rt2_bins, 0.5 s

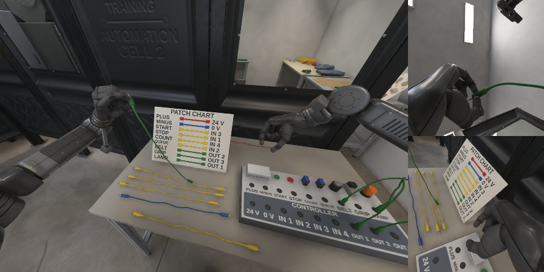R 459 -222 1075, -20 28 -94, 84 54 -2, 17, tips 15 25 124, 15 69 125, 6 44 74, -10 41 66, -21 39 60. L 493 210 1233, 24 -93 28, 65 -6 -76, 0, tips 18 -35 106, 19 -56 108, 7 -45 63, -10 -43 56, -22 -41 51. Base. Head 0 34. Camera 106 -1 1384, 79 0 -61, 0 -100 0

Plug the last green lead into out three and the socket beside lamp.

0 151 199 68 130 127 139 210 128 128 128 128 128 128 128 128 128 128 128 128 128 128 128 144 88 139 128 128 128 255 128 128 128 128 128 128 128 128 128 128 128 128 128 128 128 128 128 128 128 128
